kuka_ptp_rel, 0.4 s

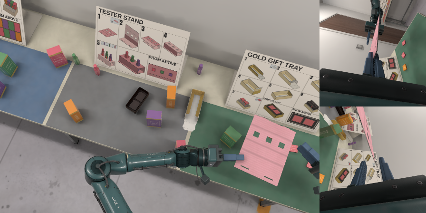R joints 100 44 -123 80 43 41 142, 617 -122 264, 42 91 0, 1 0 100, 31. L joints 84 61 -99 116 45 14 124, 483 71 265, 43 -90 0, 0 0 -100, 1. Torso joints 375. Base. Camera 140 222 1445, 31 15 -94, 43 -90 0

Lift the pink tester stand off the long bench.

R: PTP_REL {A1 -0.41, A2 -0.74, A3 0.31, A4 -0.84, A5 0.07, A6 0.29, A7 -0.02}
L: PTP_REL {A1 0.09, A2 0.09, A3 -0.15, A4 -0.02, A5 -0.09, A6 0.14, A7 0.09}
L: GRIP(0.0)
